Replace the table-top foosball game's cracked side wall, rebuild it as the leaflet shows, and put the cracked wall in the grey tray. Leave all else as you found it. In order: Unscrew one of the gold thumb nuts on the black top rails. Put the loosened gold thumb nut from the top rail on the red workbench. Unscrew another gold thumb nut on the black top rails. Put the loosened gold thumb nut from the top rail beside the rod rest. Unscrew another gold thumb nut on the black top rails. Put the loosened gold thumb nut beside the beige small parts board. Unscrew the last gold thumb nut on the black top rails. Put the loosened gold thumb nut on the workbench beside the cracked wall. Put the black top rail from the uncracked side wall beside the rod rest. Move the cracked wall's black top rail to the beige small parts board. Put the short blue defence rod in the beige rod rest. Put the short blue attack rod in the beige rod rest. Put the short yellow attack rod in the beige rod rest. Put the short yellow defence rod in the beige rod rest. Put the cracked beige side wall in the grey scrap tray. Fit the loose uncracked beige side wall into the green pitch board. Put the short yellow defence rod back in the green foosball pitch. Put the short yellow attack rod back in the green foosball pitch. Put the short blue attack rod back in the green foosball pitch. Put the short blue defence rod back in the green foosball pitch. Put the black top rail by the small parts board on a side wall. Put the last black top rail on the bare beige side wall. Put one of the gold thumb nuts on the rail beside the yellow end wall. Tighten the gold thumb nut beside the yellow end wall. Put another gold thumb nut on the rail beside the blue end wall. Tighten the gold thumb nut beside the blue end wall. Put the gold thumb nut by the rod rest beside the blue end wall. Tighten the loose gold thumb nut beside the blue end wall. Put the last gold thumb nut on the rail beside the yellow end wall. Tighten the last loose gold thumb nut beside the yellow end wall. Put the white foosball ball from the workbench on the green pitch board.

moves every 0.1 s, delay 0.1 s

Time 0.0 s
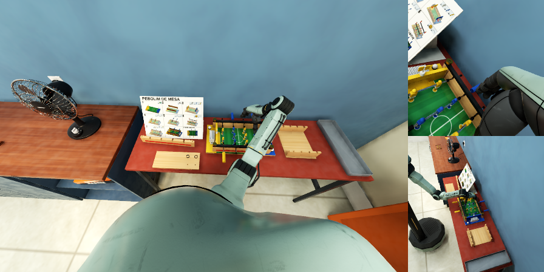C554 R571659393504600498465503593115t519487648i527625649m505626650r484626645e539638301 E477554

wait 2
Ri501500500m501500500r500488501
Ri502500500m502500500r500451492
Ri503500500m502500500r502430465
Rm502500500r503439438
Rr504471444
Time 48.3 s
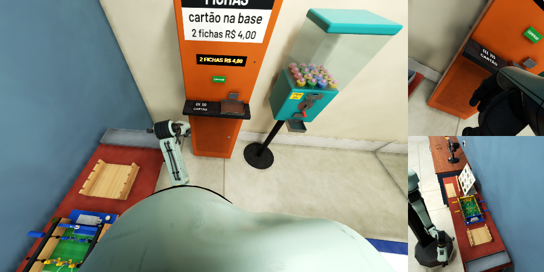C554 R470664366502600496535503594040t520527649i531585650m508585650r487548580e484664273 E477554

R500500499 B500500561
B500500563
B500500566
B500500568
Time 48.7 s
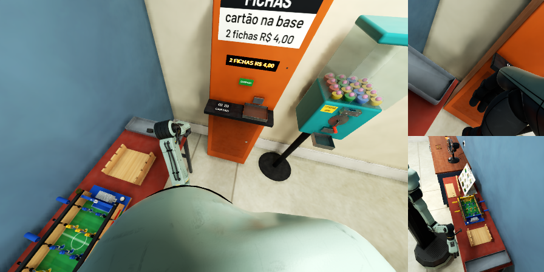C554 R470664366502600496535503594040t520527649i531585650m508585650r487548580e484664273 E477554

B500500568
B500500568
B500500568
B500500567
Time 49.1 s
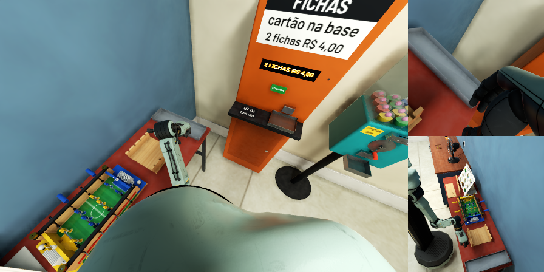C554 R470664366502600496535503594040t520527649i531585650m508585650r487548580e484664273 E477554

B500500565
B500500563
B500500561
B500500558
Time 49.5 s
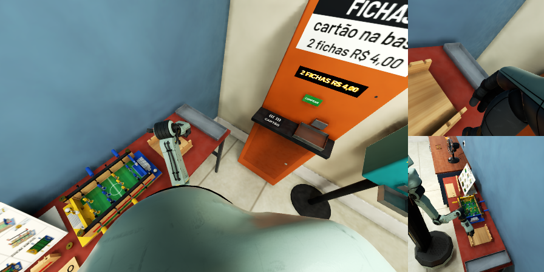C554 R470664366502600496535503594040t520527649i531585650m508585650r487548580e484664273 E477554

B500500554
B500500549
B500500544
B500500540
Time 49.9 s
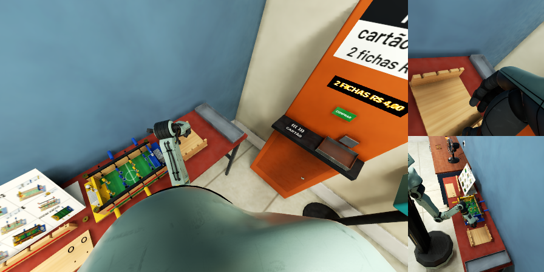C554 R470664366502600496535503594040t520527649i531585650m508585650r487548580e484664273 E477554

B500500535
B500500529
B500500523
R501500500 B500500517
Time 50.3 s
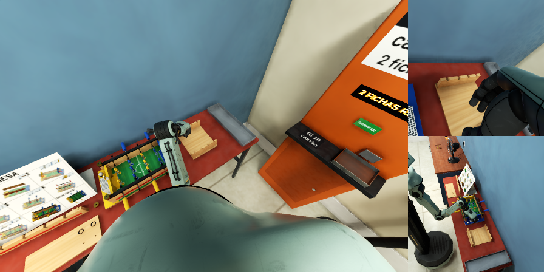C554 R470664366502600496535503594040t520527649i531585650m508585650r487548580e484664273 E477554

R502500501 B500500511
hold
hold
hold
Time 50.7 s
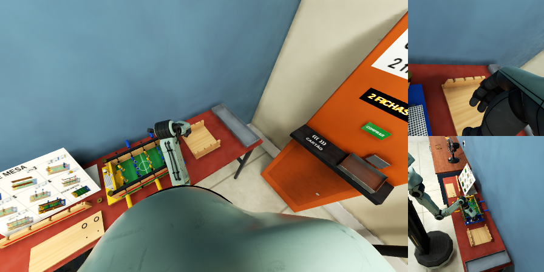C554 R471664366502600496535503594040t520527649i531585650m508585650r487548580e485664273 E477554

R500502500 B500500500
R500506500e500507500
R500511500e500512501
R500511500e500512501
R500505500
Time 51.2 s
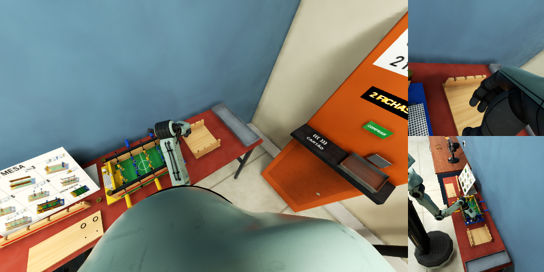C554 R471664366502600496535503594040t520527649i531585650m508585650r487548580e485664273 E477554

hold
hold
hold
hold
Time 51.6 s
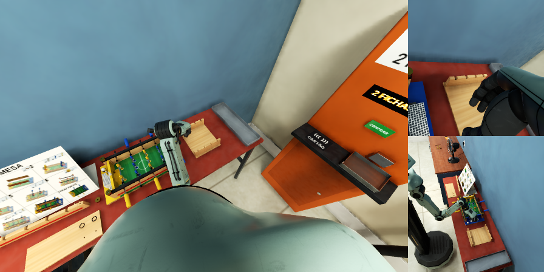C554 R471664366502600496535503594040t520527649i531585650m508585650r487548580e485664273 E477554

R495494506
R488488512500501500500t500499500i500502500m500502500
R481491519500507500500t500498500
R475497524500513500500
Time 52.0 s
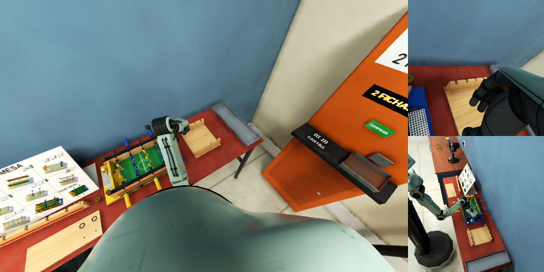C554 R466660371502600496539503592042t520526649i531587650m508587650r487548580e480661280 E477554

R469501529500516500500
R465503532500517500500
R464504529501517500500
R464506523501517500500
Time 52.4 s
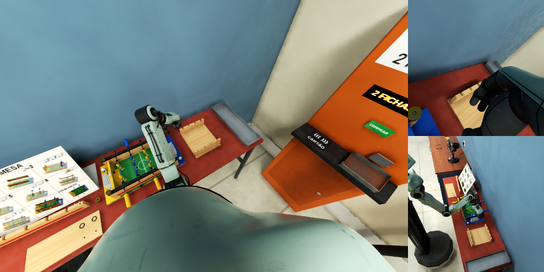C554 R452662383501600495561503579043t520525649i531587650m508587650r487548580e469652292 E477554

R466507514501518500500
R470507506501518500500
R474508501501516501500
R479510499501514501500
